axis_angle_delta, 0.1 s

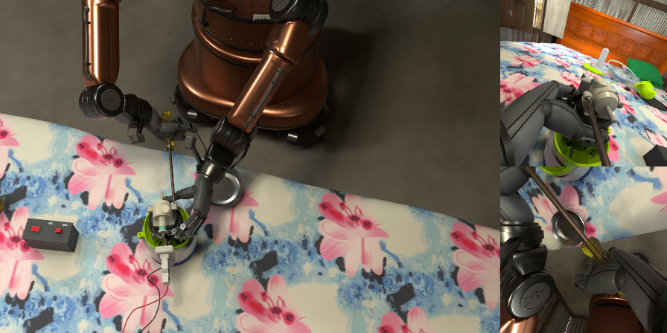R 568 -7 166, -37 92 -12, 3 -11 -99, 0, tips 15 42 99, 17 34 55, 5 32 55, -8 29 51. L 773 -5 138, 55 -76 -35, -81 -59 -1, 56, tips 13 -4 106, 18 -71 105, 4 -72 105, -11 -76 102. Camera 1172 264 1273, -44 -11 -89, -25 97 1

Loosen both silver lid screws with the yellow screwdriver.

right position: 0.1 -0.1 -0.1; rotation: -0.93 -0.26 0.25 2.1; thumb: 0.0 0.1 0.0; index: 0.0 0.1 -0.6; middle: 0.1 0.2 -0.7; ring: 0.0 0.4 -0.2
left position: -0.1 0.0 0.0; rotation: -0.08 0.14 0.99 0.2; gripper: 4.1; thumb: 0.2 -4.2 -0.8; index: 0.0 2.6 -0.5; middle: 0.0 1.3 -0.3; ring: 0.0 0.6 0.0
